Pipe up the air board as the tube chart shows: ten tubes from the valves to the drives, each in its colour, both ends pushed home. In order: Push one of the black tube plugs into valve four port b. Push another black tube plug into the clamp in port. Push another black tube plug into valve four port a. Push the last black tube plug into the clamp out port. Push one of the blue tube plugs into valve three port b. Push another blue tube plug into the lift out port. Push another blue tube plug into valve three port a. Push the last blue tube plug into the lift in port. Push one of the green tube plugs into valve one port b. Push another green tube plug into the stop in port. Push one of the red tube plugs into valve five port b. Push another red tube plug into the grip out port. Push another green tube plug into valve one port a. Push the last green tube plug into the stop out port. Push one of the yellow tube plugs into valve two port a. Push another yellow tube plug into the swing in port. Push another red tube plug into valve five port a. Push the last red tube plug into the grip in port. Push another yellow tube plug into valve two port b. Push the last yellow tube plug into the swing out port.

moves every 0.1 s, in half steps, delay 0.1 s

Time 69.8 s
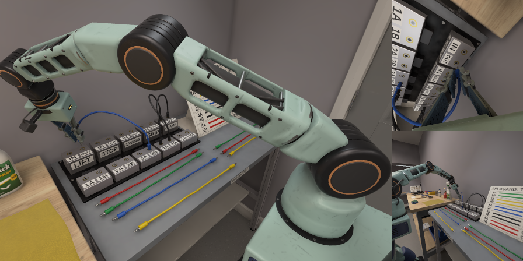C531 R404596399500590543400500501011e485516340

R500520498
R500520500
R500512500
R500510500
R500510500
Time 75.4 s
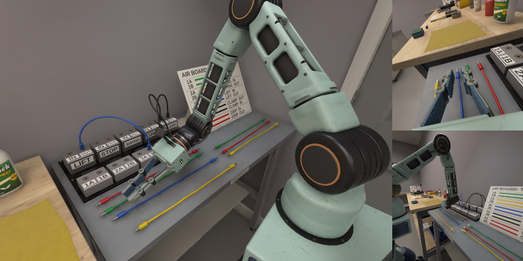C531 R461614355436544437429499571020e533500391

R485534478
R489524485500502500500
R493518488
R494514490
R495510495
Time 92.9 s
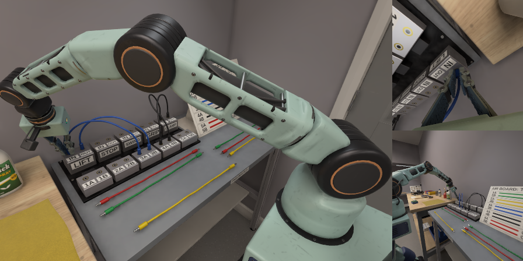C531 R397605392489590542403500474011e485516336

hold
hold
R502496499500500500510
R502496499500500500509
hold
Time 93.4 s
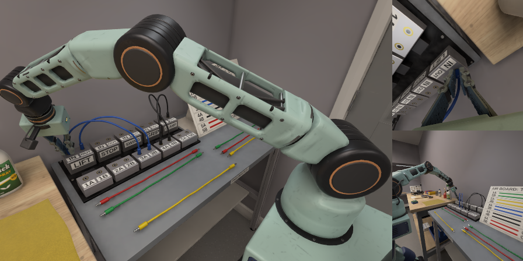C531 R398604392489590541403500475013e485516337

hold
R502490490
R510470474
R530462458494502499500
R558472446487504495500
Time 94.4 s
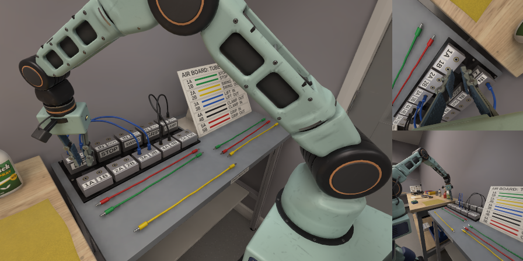C531 R422600374498599513401499489020e498495336

R539504472445540498500
R530502478446540502500
R527506480447540508500
R531508481446540512500
R535514483447540515500
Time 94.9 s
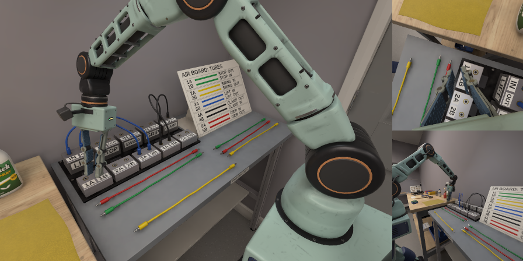C531 R433602366490594466403499525020e505492353

R539520484450538519500
R545524482449538523500
R549526483453536526500
R551532485454536528500
R546530486461532528500
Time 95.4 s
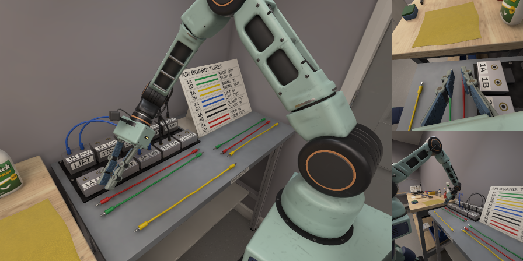C531 R444609361457566438418499557020e519493373

R540526489470526524500
R525516491482516516500
R511508496492508508500
R502502499498502501500
hold
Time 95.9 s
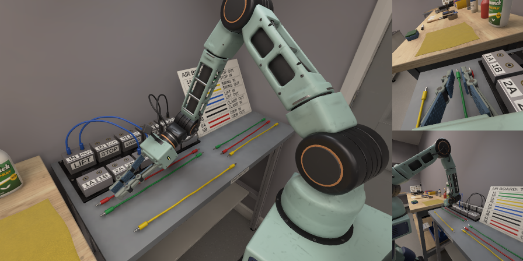C531 R452613358437544437429499570020e529502390

hold
R492518492500494500500
R484534482500492500500
R484534482500494500500
R489524485
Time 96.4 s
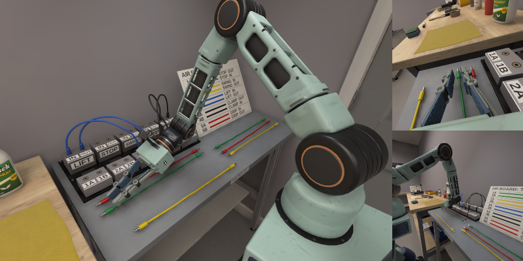C531 R449618356440544434426500567020e526505391

R493518488
R492514490500500498500
R496510493
R497506493500500500500
R499504498
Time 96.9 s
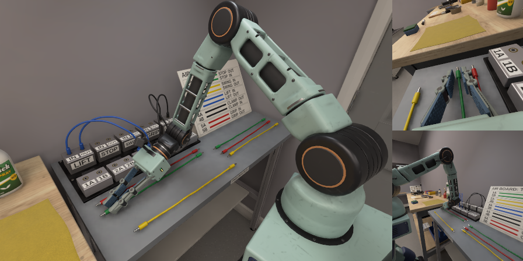C531 R447622353441545433425500566020e522510392

hold
R500500500
R500500500500500500480
hold
R500500500
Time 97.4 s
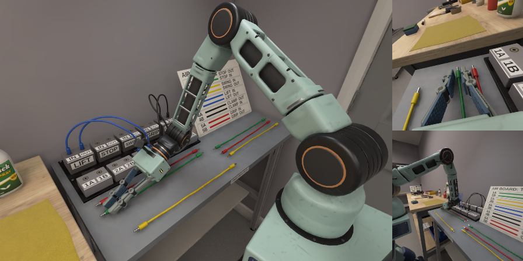C531 R447623353440545433425500566012e522510392

hold
hold
hold
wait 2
R503478497510502492500
R508458494521502482500
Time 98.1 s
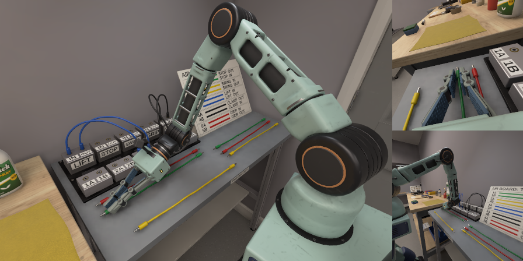C531 R447623353440545433425500566011e522510392

R513452487529502472500
R514458485535504465500
R515466481540506460500
R516468477543508457500
R509474479542508460500
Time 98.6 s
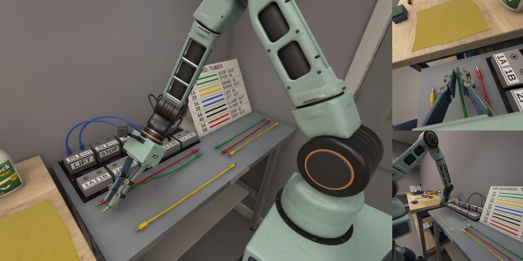C531 R450611349454575452428500570011e525484365

R502478482538508461500
R496484483535506463500
R491486486536506461500
R488486489538504460500
R480490499541500456500
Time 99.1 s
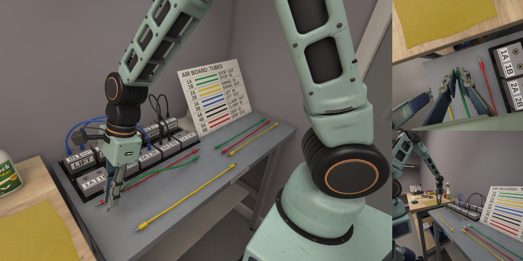C531 R450605344483597485433500575011e522476334

R470490514543496455500
R457492535545490455500
R444494555542484458500
R433498575534476467500
R432498591526470477500
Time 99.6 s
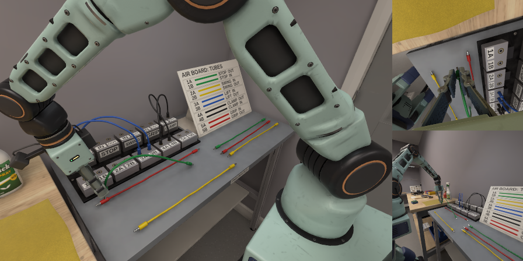C531 R441601350521595523429499571011e500492317

R446500590515472489500
R463500580507478497500
R475504562502482500500
R483506545500488500500
R487510532500494500500
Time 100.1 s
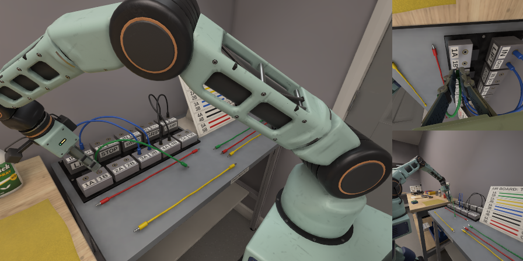C531 R428600371524589539415500553011e489506322

R489510522
R493506511502498500500
hold
hold
hold
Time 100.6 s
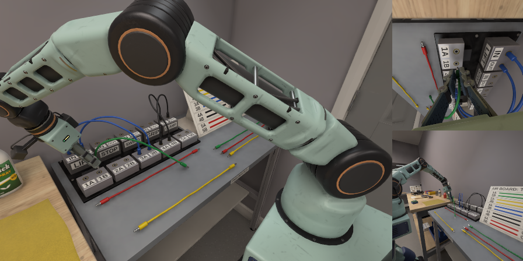C531 R425602376523588541414499550011e488509325

R500500502
hold
hold
R500508498
R500516498498500500500
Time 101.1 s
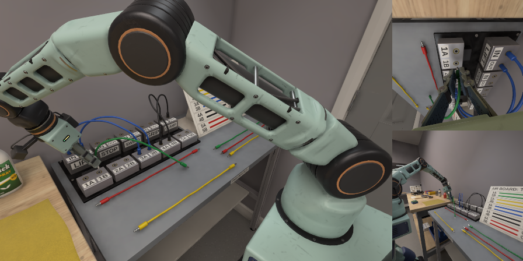C531 R425602376523588541414499550011e488509325

R500518498
R500514500
R500510500
R500510500
R500510500
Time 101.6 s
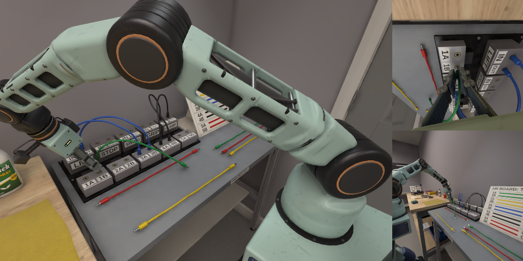C531 R425606376523589540414500550011e487510325

R502512500
R502510500
R502508500500500500500
hold
hold
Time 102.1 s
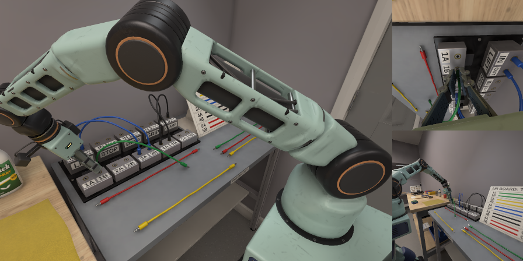C531 R425607376523589540414499550011e487511325

hold
R502510500
R502516500
R504522499
R504526499
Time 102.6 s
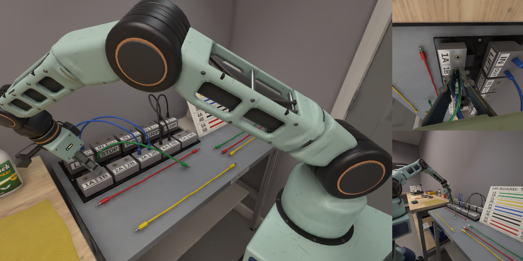C531 R425608376522589540414499550011e486511325

R504528499
R504524499
hold
R504522501
R504514501
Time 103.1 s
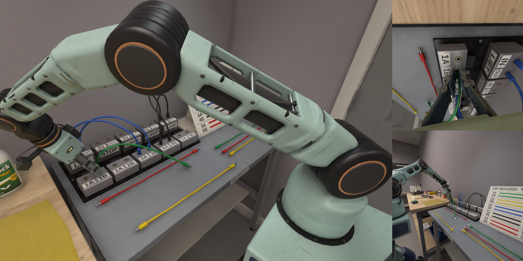C531 R425609376522588541413498550011e486512324

R502506500
R502502500
R502498500
hold
hold
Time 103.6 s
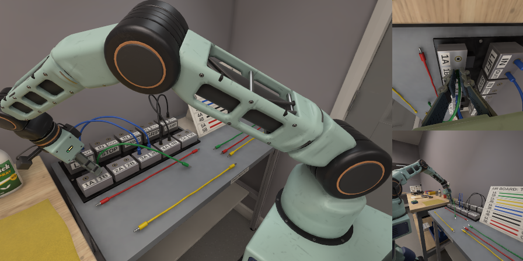C531 R425609376523589540414499550011e486512325

R502498500500500500510
R502498500500500500509
R500498500
hold
R496488491500498500500
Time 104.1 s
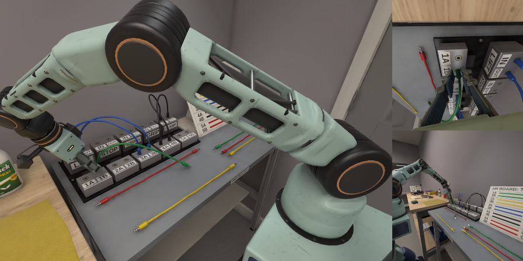C531 R426609376522589540414499550020e486511325

R493466478498494500500
R500448471493482503500
R520438476486466507500
R540440485482452508500
R553448494478442505500
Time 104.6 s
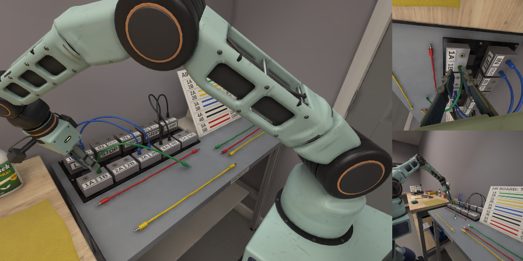C531 R426599371515591538407500537020e493500323

R557460501477440501500
R558464507476440499500
R559470512474440496500
R560476516475442494500
R561484520475440492500
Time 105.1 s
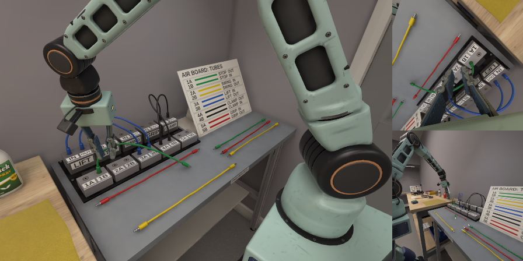C531 R442588371497598520402500482020e518478334

R564490523476440488500
R564496527479440485500
R563502529479440483500
R564510533482440481500
R567518538485440478500
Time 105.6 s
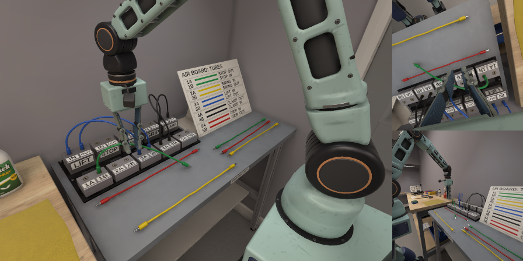C531 R460586378503600498427501432020e527475345

R567524538487440476500
R565532540489440475500
R564538541491440475500
R560542541494442474500
R559546538498442473500
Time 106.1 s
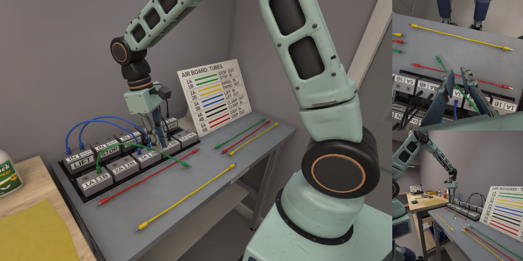C531 R478593388527596494475501403020e523480355

R555550535500442473500
R545548529503448478500
R533540524504458482500
R521526515505472489500
R509512506503488495500
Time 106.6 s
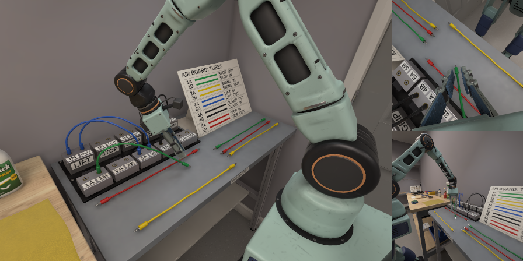C531 R491606397547588512524501403020e516486358

hold
hold
R503520503500506500500
R505540503500510500500
R503542505500510500500
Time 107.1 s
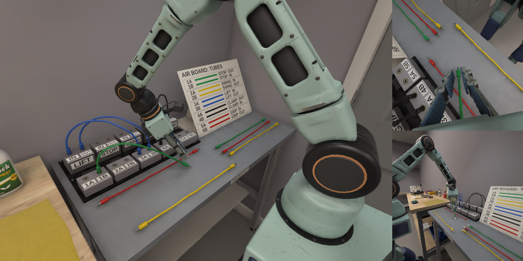C531 R493609398548586515528501404020e514487358

R501530502
R503522503
R501518502
R500514500
R500510500
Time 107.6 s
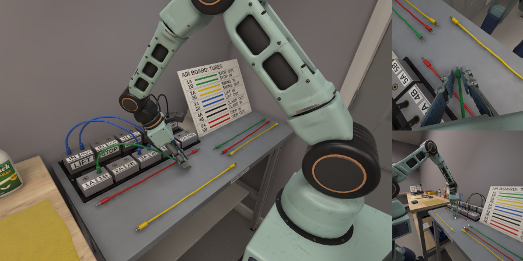C531 R493617399549586513524501403020e510492361

hold
hold
R500500500500500500480
hold
hold
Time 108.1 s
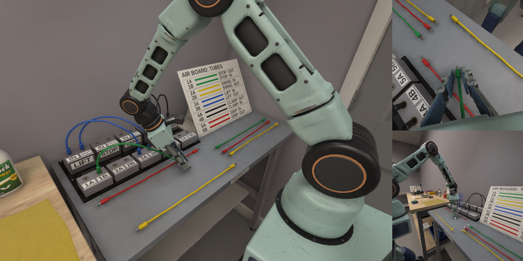C531 R493618399549586513524501403018e510492362

hold
hold
hold
hold
hold
R494474501500500502500
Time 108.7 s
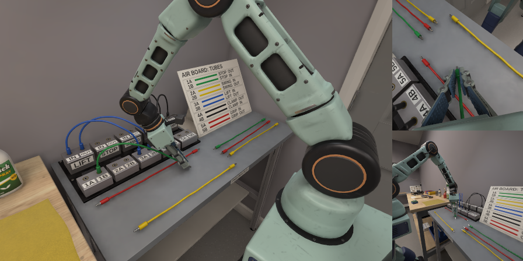C531 R493618399549586513524501403011e510492362

R487446503499498504500
R477420509498496508500
R470408514498492510500
R461396520495490513500
R455394525494488517500
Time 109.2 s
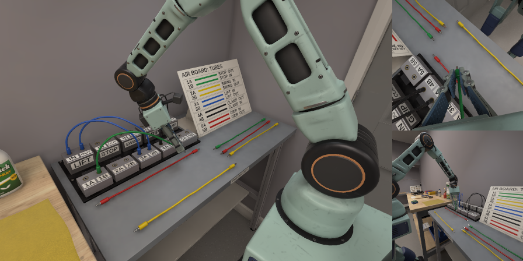C531 R488600401542590514528502404011e518485358

R448396531493486521500
R440402537490484524500
R425420548487480528500
R414444560484476533500
R406466571482474535500
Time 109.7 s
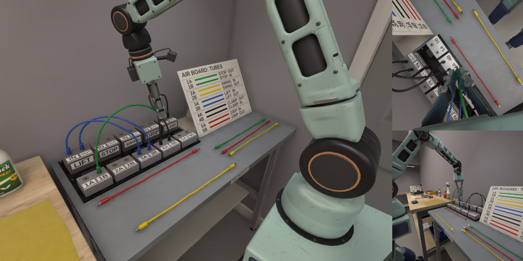C531 R471574411519598510543501410011e528478358

R404480578480474534500
R405496583480472534500
R414516579477474536500
R445558553478478534500
R473598520479484530500
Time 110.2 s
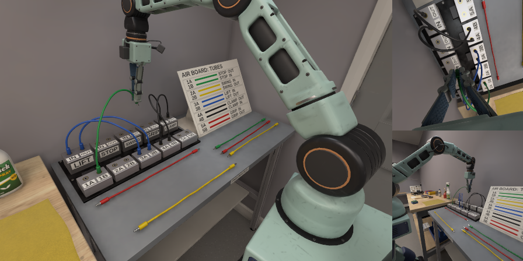C531 R448573431489599491564500423011e523494379

R473606482482490523500
R457592453486492517500
R428560438489496512500
R409524440491498510500
R410504446494498507500
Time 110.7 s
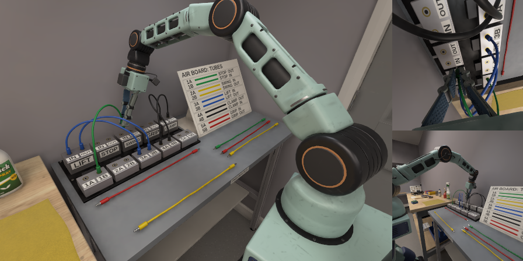C531 R435595423474593475570501429011e522506389

R422500455495500505500
R442502468
R458508478
R473514485500500502500
R482516490
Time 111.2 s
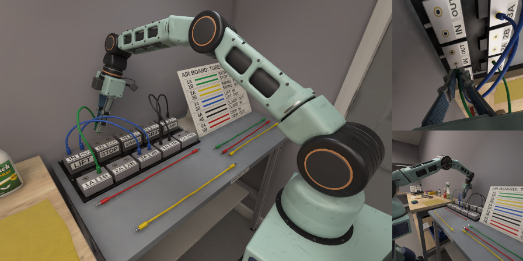C531 R417596413472592472571500429011e511515386

R493510496
hold
R500500500
hold
R500502500
R500512500
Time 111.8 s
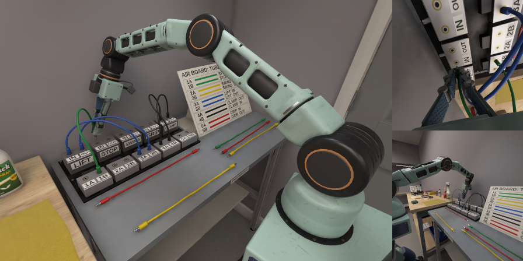C531 R416598413471592472571501429011e509517386

R500520502
R500520502
R500512500
R502510499
R500510500
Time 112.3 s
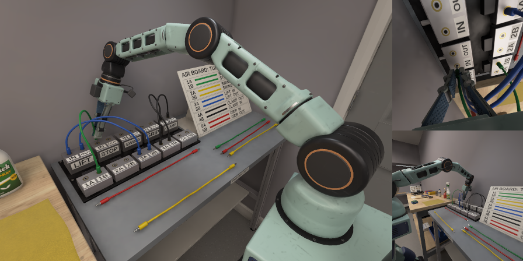C531 R416601413471592472571501429011e509518387

R500512502
R502512500
hold
hold
R502508500
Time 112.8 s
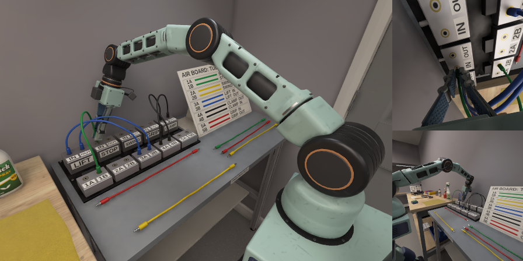C531 R416603413470591472571501429011e509519387

R502514500
R502520500
R504528499
R504530499
R504532499
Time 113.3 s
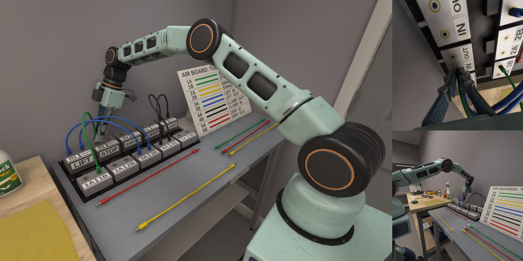C531 R416605413469591472571502429011e509519388

R504534501
hold
R504524501
R502514500
R502504500
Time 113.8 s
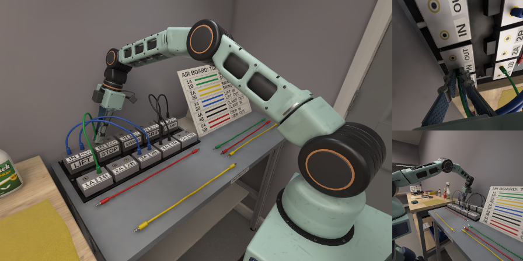C531 R416606413470591472571502429011e509520388

R502498500
R501496502
R501494502
hold
hold
R500498500
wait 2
